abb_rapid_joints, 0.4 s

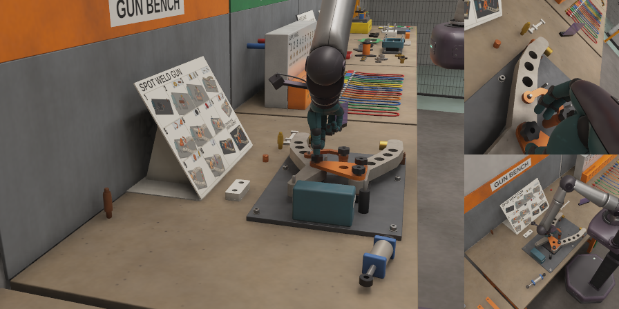R joints -32 67 26 89 125 -71 -8, 387 259 107, 0 0 -100, 12 -99 0, 40, tips 14 19 124, 24 74 125, 6 74 125, -10 40 66, -21 39 60. Torso joints 904. Base. Camera 192 1428 487, 31 -90 -32, -95 -32 -1
MoveAbsJ [-31.9,67.5,26.5,89.4,125.0,-71.2,-8.2], vmax, fine, tool0;
g_MoveTo 40.4;
Set_thumb [14.5,18.5,123.8];
Set_index [24.0,73.8,125.0];
Set_middle [6.0,74.2,124.9];
Set_ring [-9.8,40.1,65.9];
Set_little [-21.2,38.8,59.5];
Set_torso [903.7];
Set_base [0.0,0.0,0.0];

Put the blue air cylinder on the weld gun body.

MoveAbsJ [-31.8,65.5,27.5,90.4,125.3,-72.0,-9.4], vmax, fine, tool0;
g_MoveTo 47.2;
Set_thumb [15.5,15.5,123.8];
Set_index [24.0,78.8,125.0];
Set_middle [6.0,78.2,124.9];
Set_ring [-9.9,40.1,65.7];
Set_little [-21.3,39.3,59.1];
Set_base [0.2,-0.1,0.0];
